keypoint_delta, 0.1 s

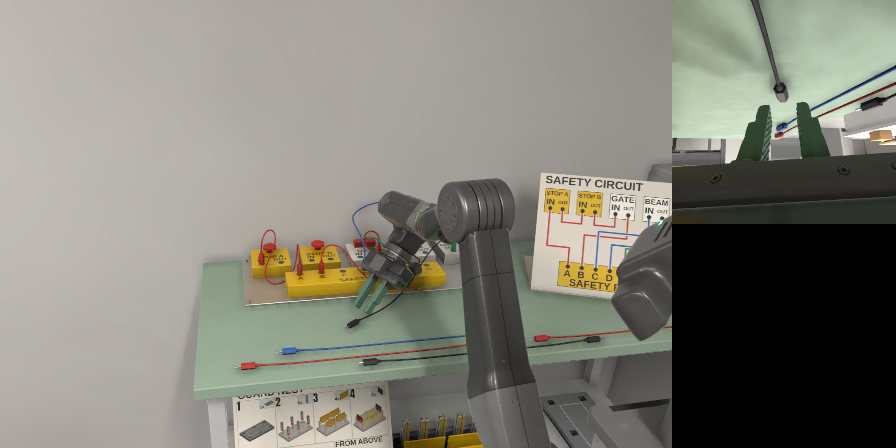R 75 691 1081, -53 71 -47, 66 0 -75, 23. Base. Camera 1575, 1 41 91, 100 -2 0

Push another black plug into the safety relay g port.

R482516493503500493506500496 B500500500
